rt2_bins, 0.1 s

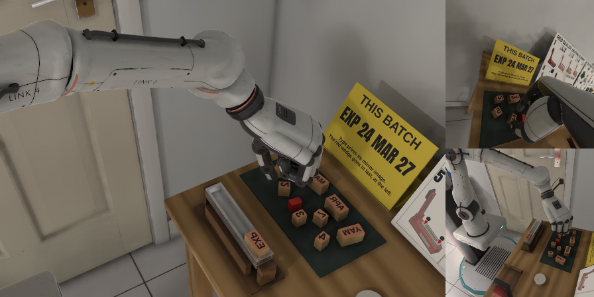R 634 97 818, 0 0 -100, 84 -55 0, 12, tips 21 43 176, 22 91 177, 9 61 105, -14 57 93, -31 56 84. Base. Camera 228 -416 1528, 33 63 -71, 88 -47 0

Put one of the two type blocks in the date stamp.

0 128 128 128 128 128 128 224 128 128 128 128 128 128 128 128 128 128 128 128 128 128 128 128 128 128
